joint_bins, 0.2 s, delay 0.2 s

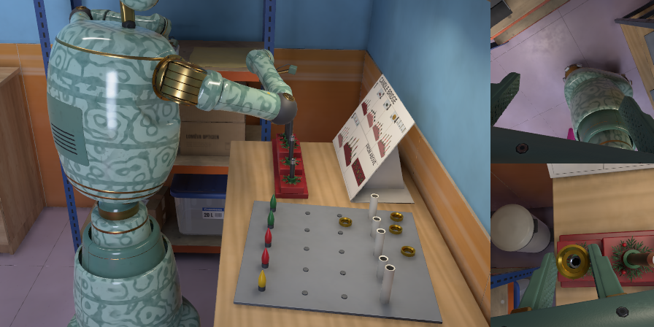R joints 75 24 -65 92 85 -134 -40, 602 -174 143, 39 -31 -86, -62 -79 0, 35. L joints 105 64 -94 129 126 -108 99, 399 262 183, 0 0 -100, 0 -100 0, 110. Torso joints 269. Base. Camera -768 -1257 849, 65 60 -47, 69 -72 1

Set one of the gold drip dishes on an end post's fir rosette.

125 128 127 127 122 133 125 68 128 128 128 128 128 128 128 255 128 128 128 128
